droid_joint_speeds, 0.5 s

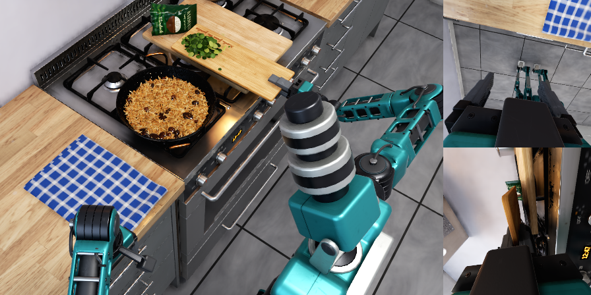R joints 75 98 -116 103 -89 -42 -97, 455 -517 990, 100 2 2, 2 0 -100, 13. L joints 110 60 -82 112 109 -109 56, 379 259 1130, 0 0 -100, 0 -100 0, 94. Torso joints 210. Camera 43 445 2038, 30 -50 -81, -82 -57 5

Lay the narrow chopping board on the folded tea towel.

[0.02, 0.05, 0.05, 0.05, 0.00, 0.07, -0.01, 0.97, 0.00, 0.00, 0.00, 0.00, 0.00, 0.00, 0.00, 0.00, 0.000]
